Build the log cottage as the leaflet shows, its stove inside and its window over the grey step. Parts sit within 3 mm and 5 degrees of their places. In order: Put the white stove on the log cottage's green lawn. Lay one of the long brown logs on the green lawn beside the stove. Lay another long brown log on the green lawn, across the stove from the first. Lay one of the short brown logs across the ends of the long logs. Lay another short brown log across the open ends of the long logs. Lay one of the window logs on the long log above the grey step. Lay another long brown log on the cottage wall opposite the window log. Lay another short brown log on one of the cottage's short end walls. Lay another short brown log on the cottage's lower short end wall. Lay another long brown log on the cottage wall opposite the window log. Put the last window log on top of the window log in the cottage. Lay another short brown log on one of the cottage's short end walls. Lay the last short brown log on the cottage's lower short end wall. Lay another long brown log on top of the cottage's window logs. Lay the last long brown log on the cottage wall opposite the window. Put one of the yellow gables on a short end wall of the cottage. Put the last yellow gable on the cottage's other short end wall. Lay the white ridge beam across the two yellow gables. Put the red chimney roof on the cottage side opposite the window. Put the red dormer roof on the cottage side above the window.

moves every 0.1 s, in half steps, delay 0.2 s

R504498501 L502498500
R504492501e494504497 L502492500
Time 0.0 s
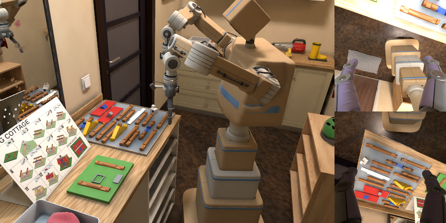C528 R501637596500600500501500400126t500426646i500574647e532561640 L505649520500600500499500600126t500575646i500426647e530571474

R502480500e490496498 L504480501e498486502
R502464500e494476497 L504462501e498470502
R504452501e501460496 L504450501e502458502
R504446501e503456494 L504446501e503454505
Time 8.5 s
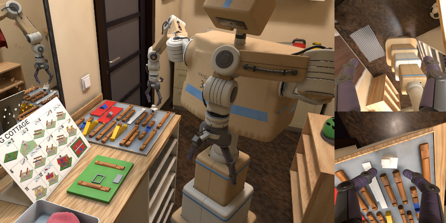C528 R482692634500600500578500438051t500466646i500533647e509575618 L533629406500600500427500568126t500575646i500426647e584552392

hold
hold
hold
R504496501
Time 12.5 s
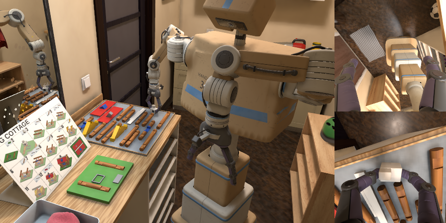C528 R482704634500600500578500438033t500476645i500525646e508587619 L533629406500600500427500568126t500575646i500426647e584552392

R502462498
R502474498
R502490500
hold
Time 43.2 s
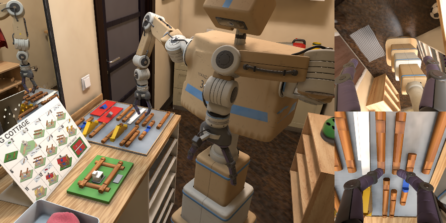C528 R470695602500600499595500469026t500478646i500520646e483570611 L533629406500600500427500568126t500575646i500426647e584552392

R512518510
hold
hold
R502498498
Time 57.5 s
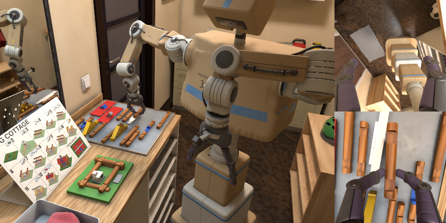C528 R459691598507595531598499478017t500483646i500517646e468580603 L533629406500600500427500568126t500575646i500426647e584552392

R449482393494462501500t500512495i500482493
R450488389494460501500t500514494i500480491
R452494387496460501500t500511495i500483493
R454496387497462504500t500507498i500489496
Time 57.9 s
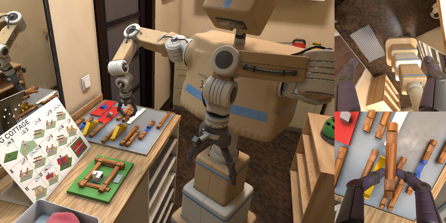C528 R448685576499596527600499507016t500483646i500516646e461583598 L533629406500600500427500568126t500575646i500426647e584552392

R457498386497462504500t500505498i500491497
R463500385497462504500e452524409
R468500382499462504500e452506397
R470496378499462506500e457488384
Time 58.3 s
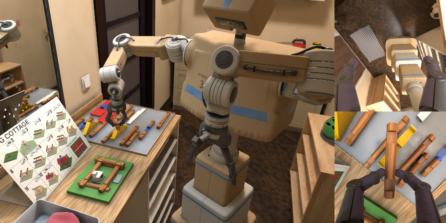C528 R438685551491597523594501535017t500483646i500516646e450592582 L533629406500600500427500568126t500575646i500426647e584552392

R480496382499462506500t500508497i500489496e468478380
R484496379501462506500i500491497e477474373
R494498383501462504500t500509497i500488496e491482378
R499498380501462506500t500510496i500486494e503488378
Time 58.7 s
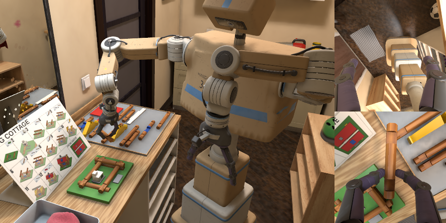C528 R432686524482597519579503561017t500483646i500516646e441590558 L533629405500600500427500568126t500575646i500426647e584552392

R505498377503462507500t500511496i500484494e513492380
R513500376503462507500t500512495i500482492
R517504379505462507500t500514494i500480491
R518512383505462507500
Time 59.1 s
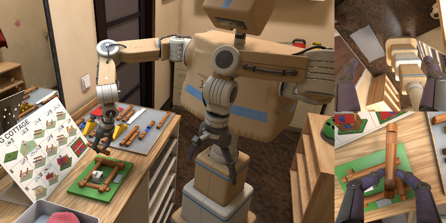C528 R431686497473595514559504581016t500483646i500516646e441587531 L533629406500600500427500568126t500575646i500426647e584551392

R517526387505464507500
R515538401503470507500t500513495
R511542431501478506500
R506536469499488504500
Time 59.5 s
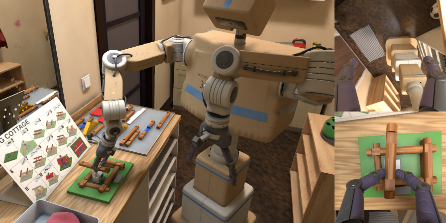C528 R434691472466593510535502594016t500483645i500516646e450591508 L533629405500600500427500568126t500575646i500426647e584551392

R502522492
hold
R501498504500500502500t500511496i500483493
Rt500507498i500490497
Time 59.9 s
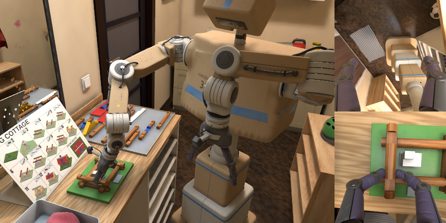C528 R435698464463593508527502596016t500483645i500516646e458597499 L533629405500600500427500568126t500575646i500426647e584551392

Rt500506498i500492497
hold
hold
R501496504i500491497
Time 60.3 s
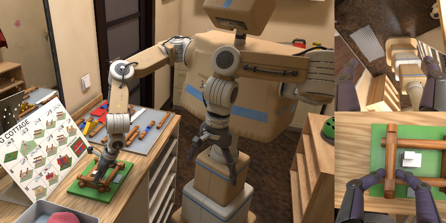C528 R435697464463592508527502596017t500483646i500516646e458598499 L533629405500600500427500568126t500575646i500426647e584551392

R501496506
hold
hold
hold
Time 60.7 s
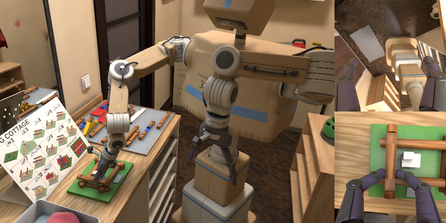C528 R435697465463592508527503596017t500483646i500517646e458598500 L533629405500600500427500568126t500575646i500426647e584551392

R502504502503500505500
R502510500507502507500
R504512499505502507500
R504512501
R502512502
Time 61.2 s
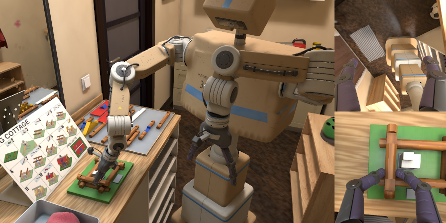C528 R434699465460591511528501596017t500483646i500517646e460599498 L533629405500600500427500568126t500575646i500426647e584551392

R502510502
R502506502
hold
Ri500490497
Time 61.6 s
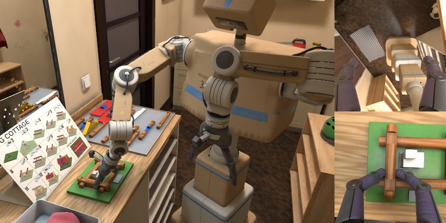C528 R435702465459591511528501596017t500483646i500517646e462602496 L533629405500600500427500568126t500575646i500426647e584551392

Rt500508497i500488495
Rt500507498i500490497
Rt500502499i500497499
Rt500499500i500501500
Rt500497500i500503500
Rt500495500i500504500
hold
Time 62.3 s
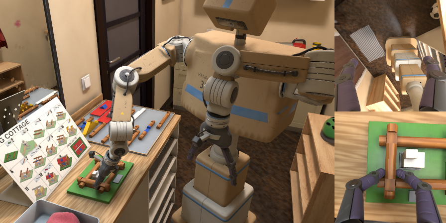C528 R435702465459591511528501596020t500482646i500518646e462602496 L533629405500600500427500568126t500575646i500426647e584551392

Ri500503500
hold
hold
R502490502
R502484502
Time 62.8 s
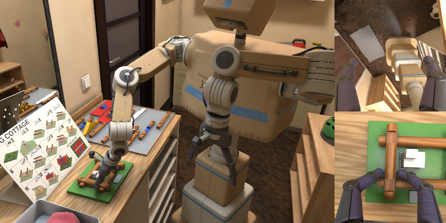C528 R435702465459591511528501596028t500477646i500522646e462602496 L533629405500600500427500568126t500575646i500426647e584551392

R502474502
R502464511498502500500
R498456540494510497500
R495452578489522496500
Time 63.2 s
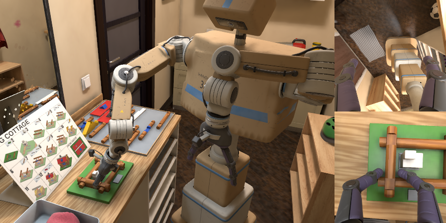C528 R435700465459591511528501596028t500477646i500522646e461600497 L533629405500600500427500568126t500575646i500426647e584551392

R492466606485532495500
R493480623483538493500
R495490631483542491500
R502496631483544491500
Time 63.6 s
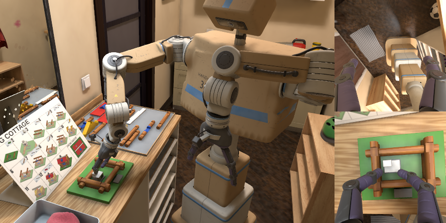C528 R434691479462592509541508591028t500477646i500522646e449593512 L533629405500600500427500568126t500575646i500426647e584551392

R514498629483544491500
R527496625485544491500
R536496623487542491500
R545496618487542491500
